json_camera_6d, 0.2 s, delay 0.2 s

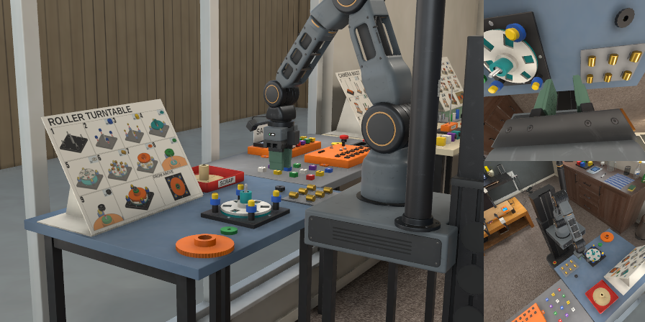R 102 8 1748, 0 98 20, 52 -17 84, 30. Base. Camera 496, 0 -98 -22
{"arm": {"position": [0.102, 0.008, 1.748], "rotation": [-0.855, -0.107, 0.508, 0.519, -0.174, 0.837], "gripper": 0.030}, "base": [0.000, 0.000, 0.000]}

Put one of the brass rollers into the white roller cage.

{"arm": {"position": [0.147, 0.045, 1.802], "rotation": [-0.822, -0.120, 0.557, 0.570, -0.177, 0.802], "gripper": 0.030}, "base": [0.000, 0.000, 0.000]}
